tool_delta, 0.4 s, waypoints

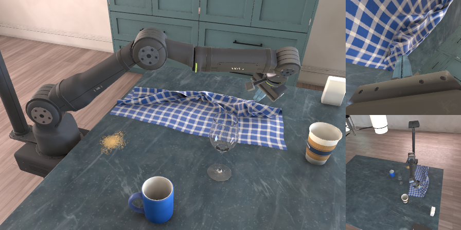R 305 582 915, -12 87 49, -62 -45 65, 1. Camera 675, 0 58 81, 100 1 0

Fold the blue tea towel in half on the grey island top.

R475519467525504455499
